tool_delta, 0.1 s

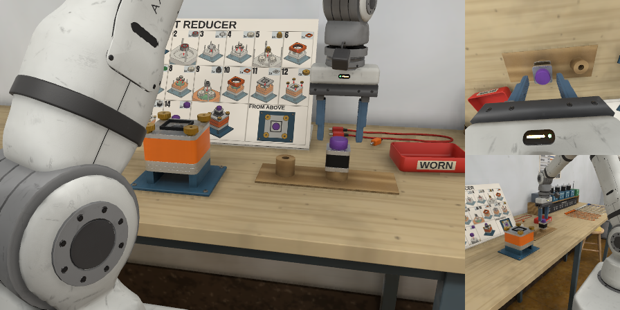R 189 245 753, 1 100 0, -97 1 22, 56. Base. Camera 334, 0 35 94, 100 1 0

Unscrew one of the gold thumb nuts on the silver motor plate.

R500500479500500500500 B500500500
